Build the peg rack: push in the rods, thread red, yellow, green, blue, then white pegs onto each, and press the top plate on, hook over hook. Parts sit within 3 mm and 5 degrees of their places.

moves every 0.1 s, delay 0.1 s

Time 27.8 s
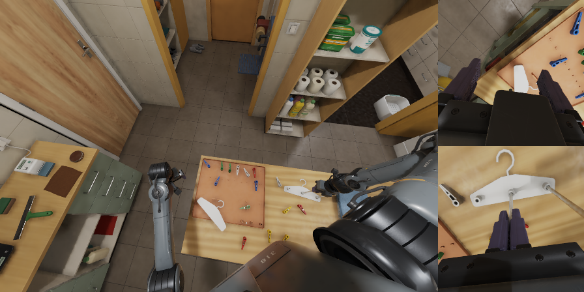C566 R641724279500600500595500469007e642578282 L442697286500600500586500551094e459650198

R500505500500500501500
R500506500
R500506500
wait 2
R500503500499500500523
R500501500
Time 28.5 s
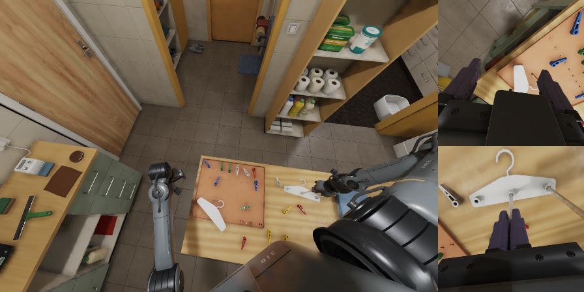C566 R641725279500600500595500469007e642579282 L442697286500600500586500551094e459650198

R500500500
hold
hold
hold
hold
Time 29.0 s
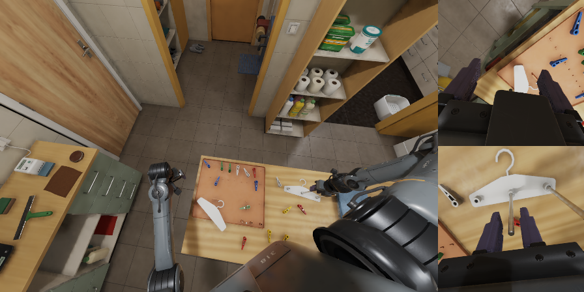C566 R641725279500600499595500469030e642579282 L442697286500600500586500551094e459650198

hold
R500486499
R498471498
R491466489
R478469476
R465481464
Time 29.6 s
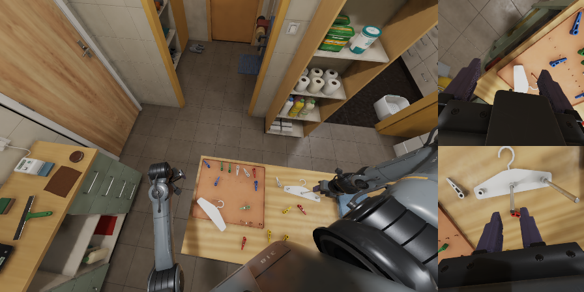C566 R638713275500600500595500469030e641569285 L442697286500600500586500551094e459650198

R455494459
R446501462
R442501469
R439500477
R437500481
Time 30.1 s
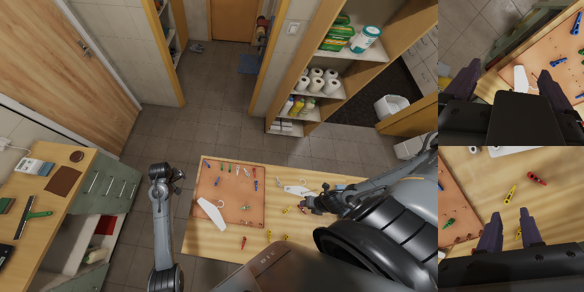C566 R611710256500600500595500469030e641572284 L442697286500600500586500551094e459650198

R437500483
R436500483
R437500483
R436500483
R437500483
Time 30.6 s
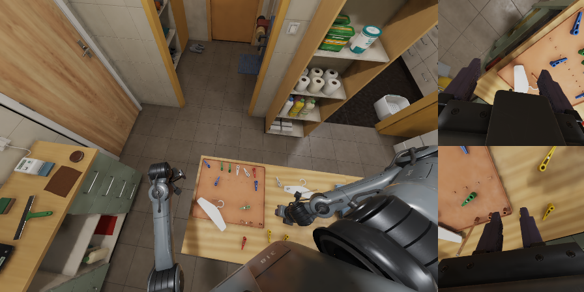C566 R576709247500600500595500469030e640594277 L442697286500600500586500551094e459650198

R437500483
R437501483
R440501484
R454500487
R469500490
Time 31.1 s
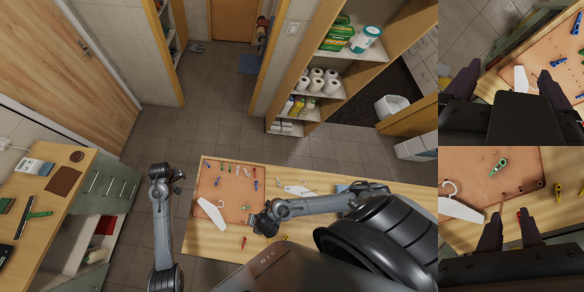C566 R542709238499600500595501469030e625627259 L442697286500600500586500551094e459650198

R484500495
hold
hold
hold
R500508500
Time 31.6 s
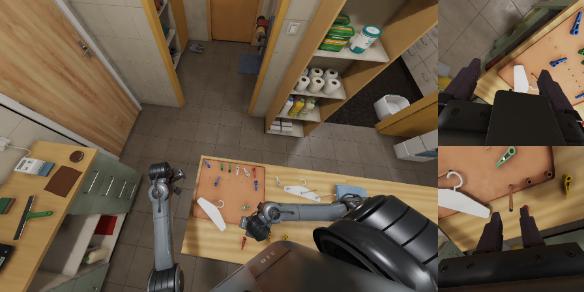C566 R536709236500600499595500469030e619635249 L442697286500600500586500551094e459650198

R500518500
R500526502
R501530501
R501526500
R501518500
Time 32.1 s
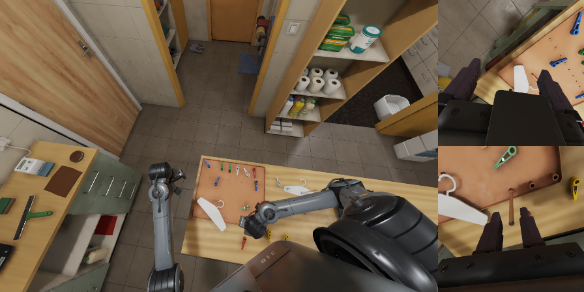C566 R536722237500600500595500469030e614635264 L442697286500600500586500551094e459650198

R500509500
hold
hold
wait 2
R500500500501500500470
hold
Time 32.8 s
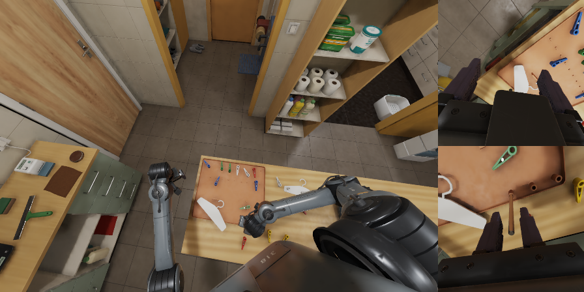C566 R536725237500600499595500469030e612635266 L442697286500600500586500551094e459650198

hold
hold
hold
hold
hold
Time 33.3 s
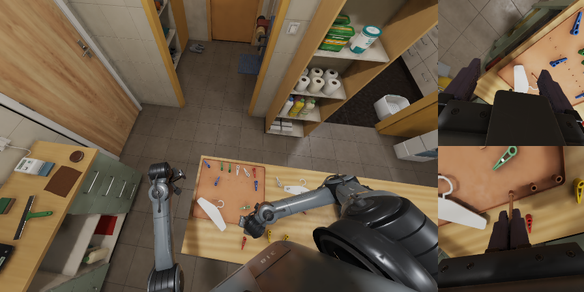C566 R536725237500600500595500469007e612635267 L442697286500600500586500551094e459650198

hold
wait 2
R500492500
R500484500
R500477499
R501474500
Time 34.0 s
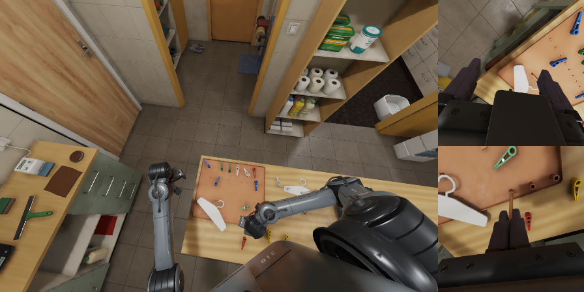C566 R536721237500600500595500469007e614635266 L442697286500600500586500551094e459650198

R509479505500495500500
R520487512500489500500
R535494522500481500500e524472523
R548499529500474500500e529454540
R554500533500471500500
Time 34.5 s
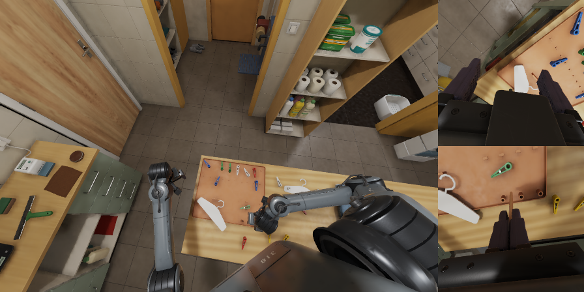C566 R547712243500600500600500491007e623627265 L442697286500600500586500551094e459650198

R555500534500470500500
R555501532500470500500
R555501532500470500500
R555500534500470500500
R554500533500470500500
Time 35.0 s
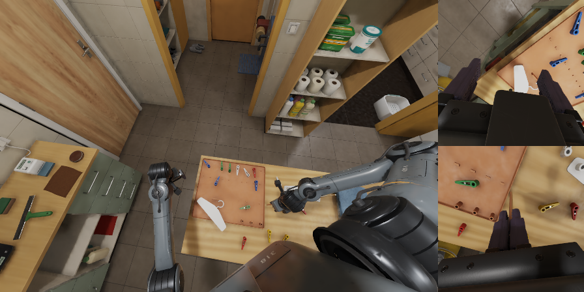C566 R578712262500600500588500547007e637596282 L442697286500600500586500551094e459650198

R555500532500470500500
R555501532500470500500
R554501532500470500500
R551500531500472500500
R541500524500478500500
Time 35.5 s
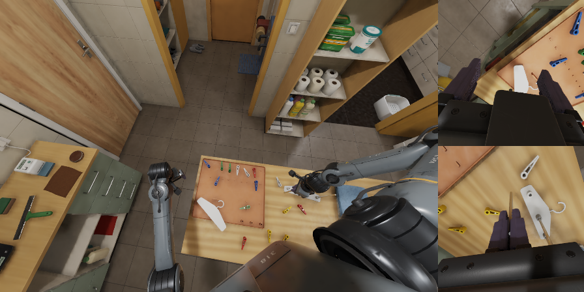C566 R608713280500600500549500587007e640575285 L442697286500600500586500551094e459650198

R528500516500484500500
R514500508500492500500
hold
hold
hold
hold
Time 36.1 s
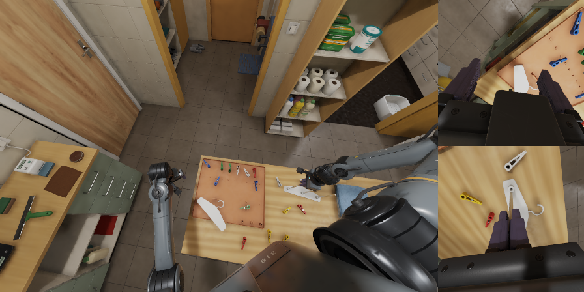C566 R619713286500600500531501595007e641570285 L442697286500600500586500551094e459650198

R499505500
R498510500
R497512500
R498510501
R499506501
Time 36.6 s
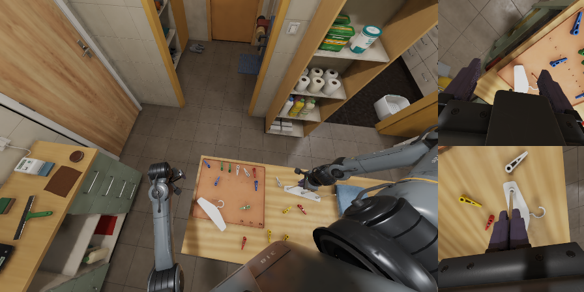C566 R618717286499600499531501595007e641574285 L442697286500600500586500551094e459650198

hold
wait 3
R500501499
R500503500
R500505500
R500505500
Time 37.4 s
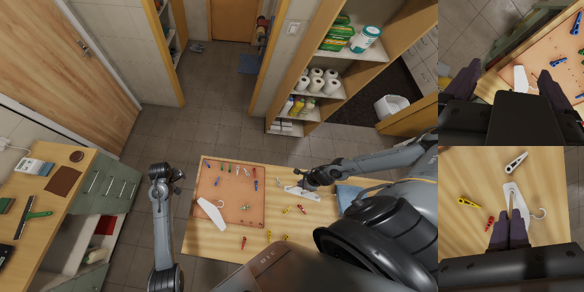C566 R618718286500600500531501595007e640576285 L442697286500600500586500551094e459650198

R501505500
R501506500
R499506500
R499505500
R500505501
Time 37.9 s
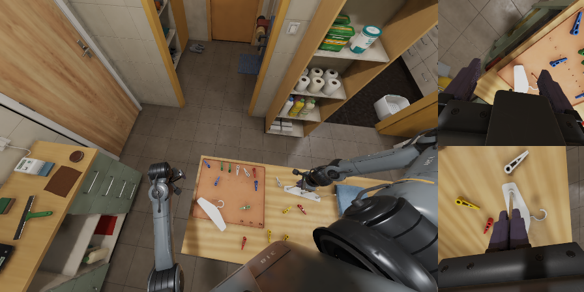C566 R618721286500600500531500595007e640579284 L442697286500600500586500551094e459650198

R500505500
R499505500
R500506500
R500506500
R500506500
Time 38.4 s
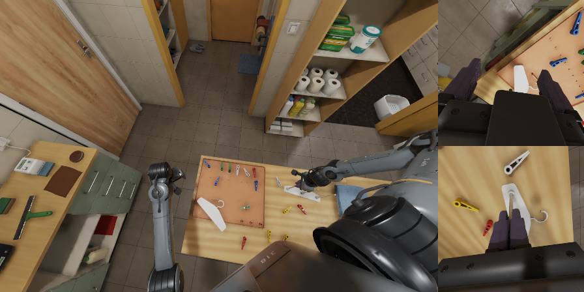C566 R618724286500600499531501595007e640582284 L442697286500600500586500551094e459650198

R500506500
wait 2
R500504500500499500523
R500501500
R500500500
hold
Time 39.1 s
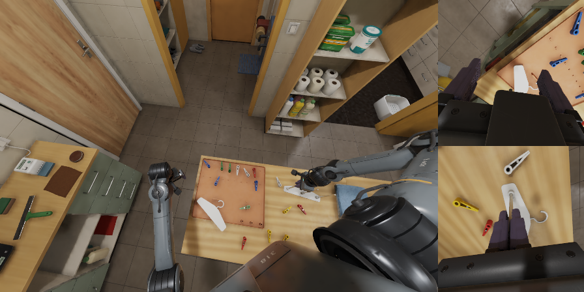C566 R618724286500600499531501595010e640582284 L442697286500600500586500551094e459650198

hold
hold
hold
hold
R500487500500500500503
R498474501501502500500
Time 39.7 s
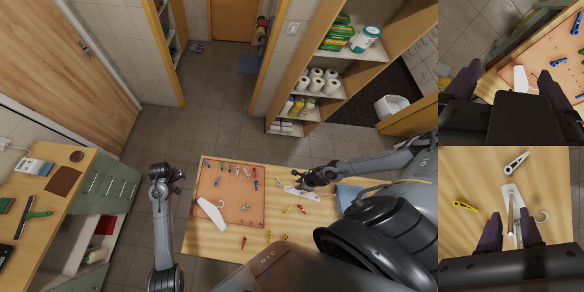C566 R617724286500600499531501595030e640582284 L442697286500600500586500551094e459650198

R489474507503508500500
R475484511505516501500
R462505517507524502500
R454524522509530502500
R449532524510532504500
